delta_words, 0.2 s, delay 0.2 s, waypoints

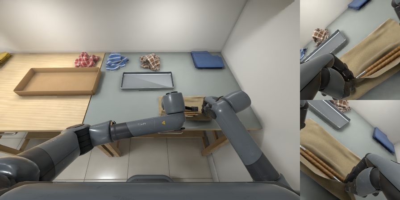R 289 582 336, 0 99 -14, 0 14 99, 0, tips 16 42 124, 24 53 126, 6 49 125, -14 42 56. L 101 583 336, 0 99 -14, 0 -14 -99, 0, tips 18 -46 121, 24 -58 124, 6 -51 122, -14 -43 56. Base. Head 0 54. Camera 629, 0 81 58, 100 0 0

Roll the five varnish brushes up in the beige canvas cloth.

R away 2 tipnear 1 open 1t506538479i498479490m500482489r500500500 L away 2 tipnear 2t504474485i498518492m500512493r500501501 B500500501
